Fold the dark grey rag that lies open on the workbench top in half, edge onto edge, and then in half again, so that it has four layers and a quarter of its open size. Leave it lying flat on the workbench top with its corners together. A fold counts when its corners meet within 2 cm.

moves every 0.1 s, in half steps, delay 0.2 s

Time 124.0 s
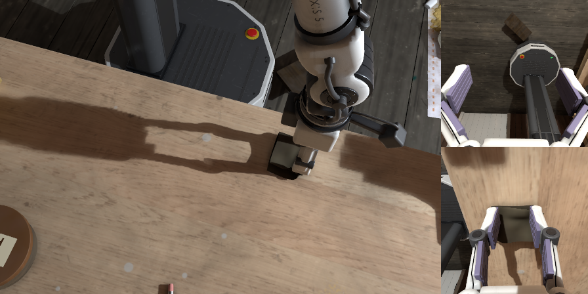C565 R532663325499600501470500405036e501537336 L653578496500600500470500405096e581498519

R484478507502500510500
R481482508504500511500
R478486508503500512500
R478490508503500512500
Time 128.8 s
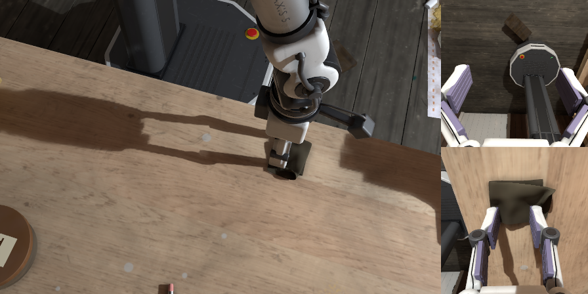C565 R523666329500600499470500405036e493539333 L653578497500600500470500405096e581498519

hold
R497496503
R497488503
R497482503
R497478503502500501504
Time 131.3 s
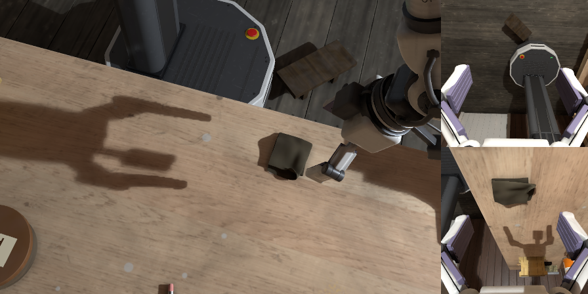C565 R535650323461591512470500405096e519535345 L653578497500600500470500405096e581498519

R515478510498500493500
R522468515498500490500
R525464517498500490500
R527460517496500489500
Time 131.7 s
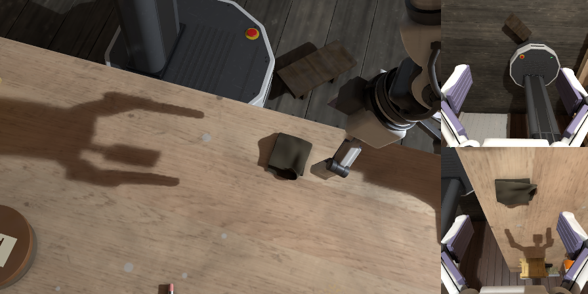C565 R537647324464593512470500405096e518533345 L653578496500600500470500405096e581498519

R529458515496500489500
R529458515497500488500
R527460514497500488500
R522464515498500490500
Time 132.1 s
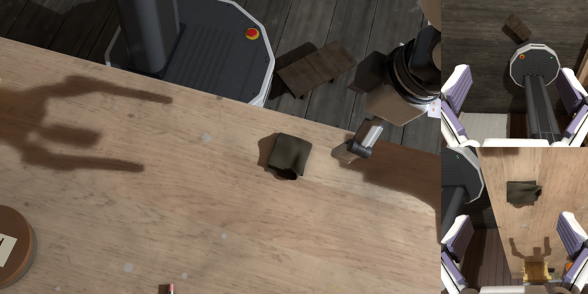C565 R543640326471595509470500404096e516526346 L653578497500600500470500405096e581498519

R517470511498500493500
R511482509
R503492505500502497500
hold
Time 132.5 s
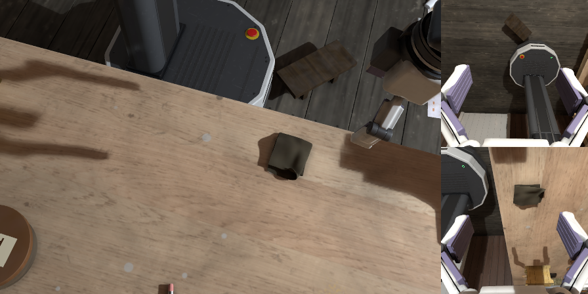C565 R547634328477597507470500404096e514520347 L653578497500600500470500405096e581498519

hold
hold
hold
hold
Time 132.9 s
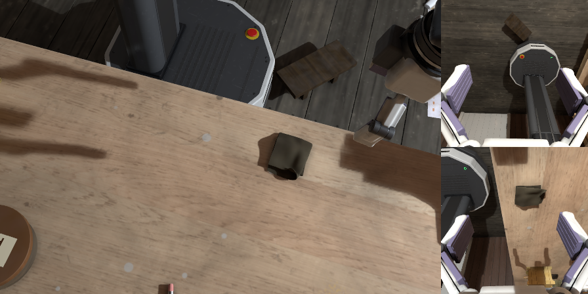C565 R548634329477597507470500405096e514520347 L653578496500600500470500405096e581498519

hold
hold
hold
hold
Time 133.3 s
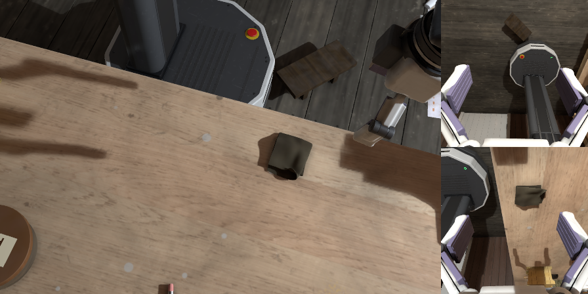C565 R548634329477597507470500405096e514520347 L653578497500600500470500405096e581498519

hold
hold
hold
hold
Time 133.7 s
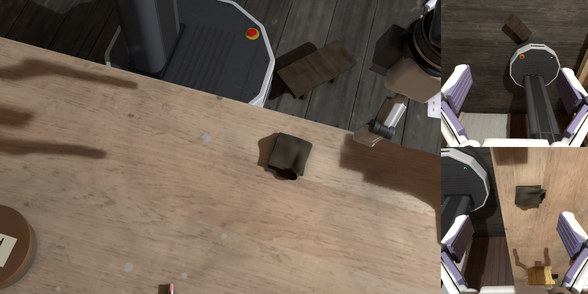C565 R548634329477597507470500405096e514520347 L653578497500600500470500405096e581498519

done
